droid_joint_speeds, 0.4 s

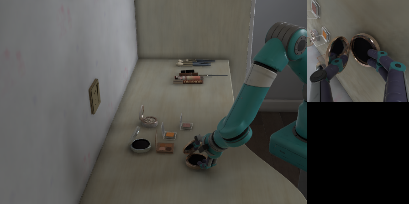R joints 3 40 107 -72 64 -59, 421 -169 40, -11 -66 -74, 12 73 -67, 33, tips 0 -24 122, 10 23 123, -10 23 123. Torso joints 450. Camera 1127 541 750, -53 -71 -46, -78 62 -4

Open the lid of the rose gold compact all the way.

[0.08, -0.08, 0.02, 0.08, -0.08, -0.11, 0.35, 0.000, -0.022, 0.000, 0.000, 0.037, -0.003, 0.000, 0.039, -0.003, 0.000]
